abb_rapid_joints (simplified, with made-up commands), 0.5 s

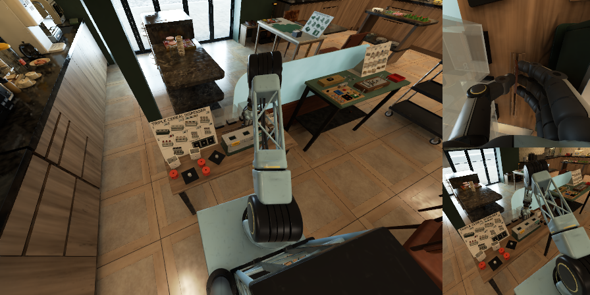R joints 15 57 -10 85 27 31 133, 815 -283 69, 19 2 -98, -98 -7 -19, 0, tips 0 -12 175, 30 10 178, 0 10 178, -30 10 178. Torso joints 556. Base. Camera 11 181 938, 57 -18 -80, -30 -96 0
MoveAbsJ [15.5,57.0,-10.4,85.3,26.8,31.1,133.0], v10, fine, tool0;
g_MoveTo 0.0;
Set_thumb [0.0,-12.4,174.8];
Set_index [30.3,10.0,177.7];
Set_middle [0.0,9.9,177.9];
Set_ring [-30.3,9.6,178.2];
Set_torso [555.5];
Set_base [0.0,0.0,0.0];

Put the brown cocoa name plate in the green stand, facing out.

MoveAbsJ [15.4,54.5,-10.6,85.9,25.2,33.2,130.6], v30, fine, tool0;
Set_thumb [0.0,8.8,163.8];
Set_index [30.3,-0.9,173.1];
Set_middle [0.0,-2.1,173.0];
Set_ring [-30.3,-2.7,172.4];
